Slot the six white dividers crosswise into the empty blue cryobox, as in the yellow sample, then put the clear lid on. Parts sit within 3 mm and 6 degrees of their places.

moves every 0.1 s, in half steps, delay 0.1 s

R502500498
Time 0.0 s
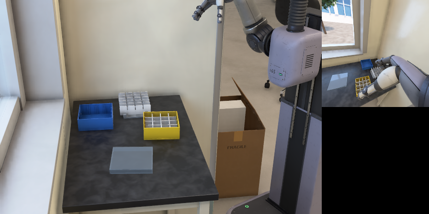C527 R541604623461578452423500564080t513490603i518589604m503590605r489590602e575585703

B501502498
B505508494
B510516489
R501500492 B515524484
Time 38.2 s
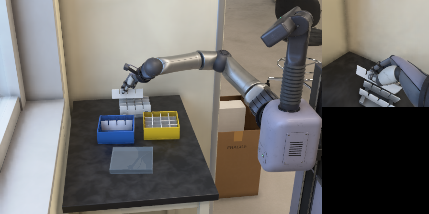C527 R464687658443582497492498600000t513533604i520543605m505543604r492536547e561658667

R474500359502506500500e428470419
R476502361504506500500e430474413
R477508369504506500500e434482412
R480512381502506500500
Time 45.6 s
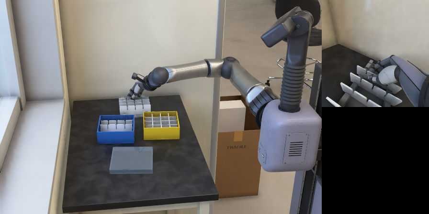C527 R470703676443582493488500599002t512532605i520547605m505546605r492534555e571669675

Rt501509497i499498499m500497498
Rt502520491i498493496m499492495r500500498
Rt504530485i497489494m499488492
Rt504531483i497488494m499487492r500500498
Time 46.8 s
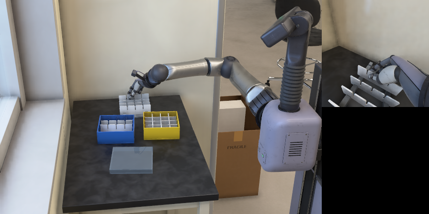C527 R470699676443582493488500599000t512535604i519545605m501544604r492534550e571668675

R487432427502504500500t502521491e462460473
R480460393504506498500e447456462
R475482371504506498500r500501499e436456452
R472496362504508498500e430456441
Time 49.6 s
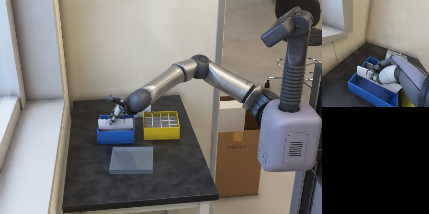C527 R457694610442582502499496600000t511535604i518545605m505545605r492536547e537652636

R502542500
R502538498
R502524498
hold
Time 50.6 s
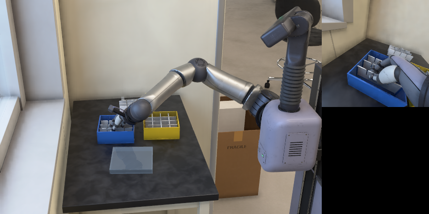C527 R457704610442581503499496600000t512535604i519545605m507545605r492536547e536655636

Rt500498500i500503500m501503500
R502498498t500497500i500504500m501504500
Rt500495499i500505500m500506499r500499502
Rt501496500i500503500m499504500r500499504
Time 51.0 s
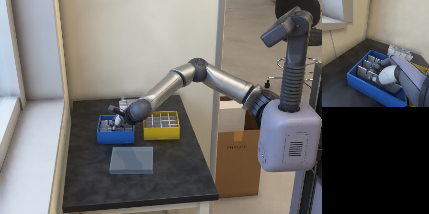C527 R457704610442581503499496600003t512532605i519547605m508548605r492536547e536655636

Ri501502500m498502500r500499504
Rr500499505
Rr500499504
R504490500m499500501r500499504
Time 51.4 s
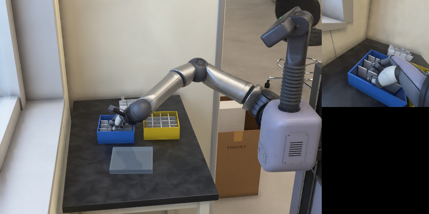C527 R457703610442581503499496600010t512528605i520551605m506551605r492535551e536655636

R508472499e507494508
R512448499m499500501e513484511
R516426497498498500500e517474511
R523416508498498502500m500500499e526468522
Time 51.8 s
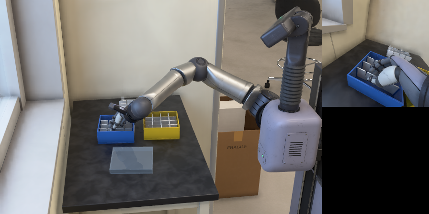C527 R458700610442581503499496600010t513528605i520551605m505551606r492534555e537654636

R534416528m500500499e537468541
R546434557498496506500e551478569
R556462584499496508500e565494594
R562488606499494510500e578514611
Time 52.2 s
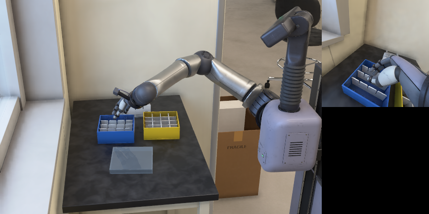C527 R462688614441581501498497600010t513528605i520551605m505550605r492534555e542650642

R564504616499494510500e586530616
R565510620497494508500e594546614
R565512620497494508500
R565514620497494510500
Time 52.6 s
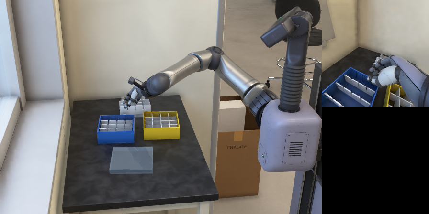C527 R470687629437578499495497600010t513528605i520551605m505551605r492534555e555653660

R565516620499494510500
R564516618499494510500
R562520614499494508500
R558528606497494508500
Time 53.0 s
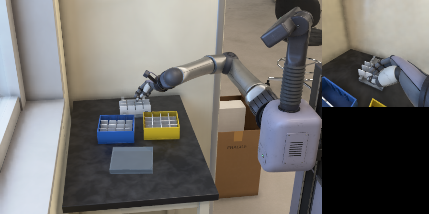C527 R481689651433574495491499600010t513528605i520551605m505551605r492534555e572665675

R551536597499496508500
R542540579498496506500
R532538560500498506500
R523528540
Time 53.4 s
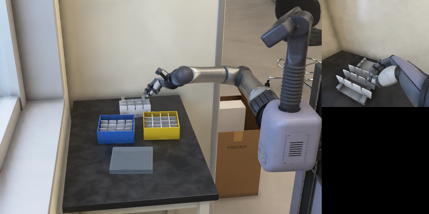C527 R488693665430571492488500599010t513528605i520551605m505551605r492534555e587683680

R514518521500500502500
hold
hold
hold
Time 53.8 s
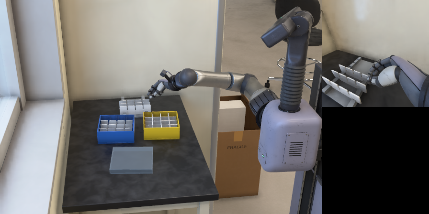C527 R492698672429569491488500599010t513528605i520551605m505551605r492534555e593690680

hold
R492508499
R486520497
R482528497
R482530497
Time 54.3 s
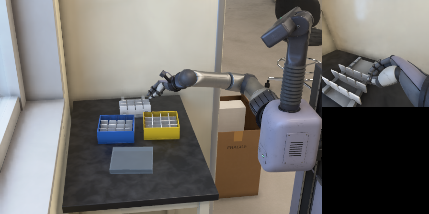C527 R491699672429569491488500599010t513528605i520551605m505551605r492534555e592689680

R484526497
R486522497
R490514497
hold
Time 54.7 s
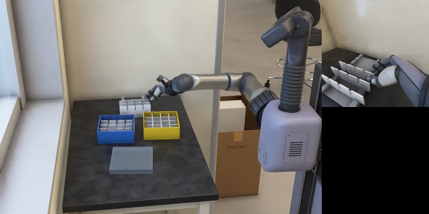C527 R488703672429570491488500599010t513528605i520551605m505551605r492534555e591688680

hold
Rt500505500i500497500m500496500
Rt500506500i500496500
Rt500506500i500496500m500495500
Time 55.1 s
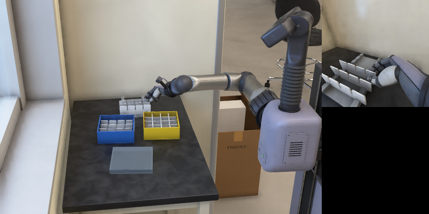C527 R488704672429569491488500599009t513529605i520550605m505550605r492534555e590687680

Rt500506500i500496500m500495500
Ri500496500m500495500
Rt500502499i500497500m500499500
Rt501513495i499495498m500495497r500500499
